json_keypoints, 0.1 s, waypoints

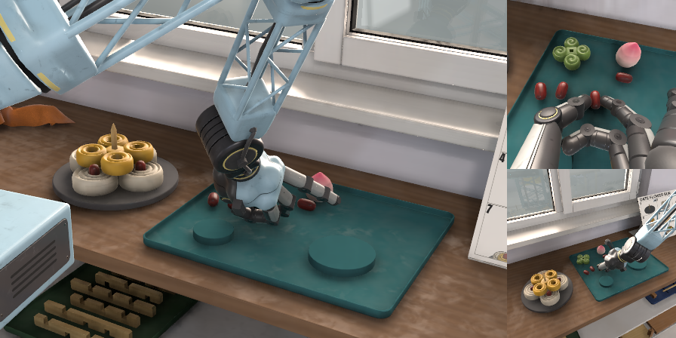R 696 -167 29, 66 4 -75, 5 -100 0, 14, tips 0 -12 176, 30 125 156, 0 25 180, -30 -25 119. Camera -548 -597 716, 85 31 -42, 35 -94 2
{"arm": {"points": [616.8, -171.1, 118.7, 695.5, -149.6, 29.1, 697.4, -183.5, 29.0], "thumb": [0.0, -12.0, 176.0], "index": [30.3, 124.8, 156.4], "middle": [0.0, 25.3, 179.9], "ring": [-30.3, -25.3, 119.0]}}

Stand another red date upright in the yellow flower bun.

{"arm": {"points": [616.8, -171.1, 124.6, 695.9, -156.2, 35.0, 697.0, -177.0, 35.0], "thumb": [0.0, -7.2, 174.3], "index": [30.3, 125.2, 156.0], "middle": [0.0, 20.2, 178.5], "ring": [-30.3, -25.0, 119.8]}}
